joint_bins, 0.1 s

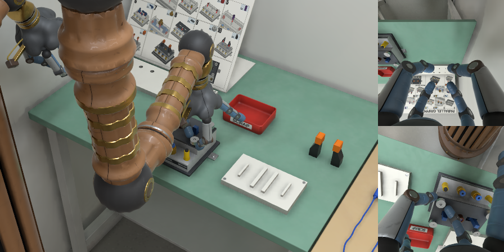R joints -13 -1 -10 102 0 -101 -48, 495 -66 80, 0 0 -100, 34 94 0, 32, tips 0 -25 179, 146 0 158, 0 26 179, -143 0 160. L joints 9 -37 3 144 3 -79 -48, 380 304 221, 46 7 -88, -72 61 -33, 50, tips 0 35 179, 35 0 179, 0 -35 179, -34 0 179. Torso joints 645. Base. Camera -348 -800 1102, 56 50 -66, 67 -74 0

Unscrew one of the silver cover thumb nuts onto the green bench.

128 128 128 128 128 128 128 35 128 130 128 128 128 128 128 125 129 128 128 128 128 128 128 128 128 128 128 64 128 128 128 128 128 128 128 128 128 128 128 128 128 128 128 128
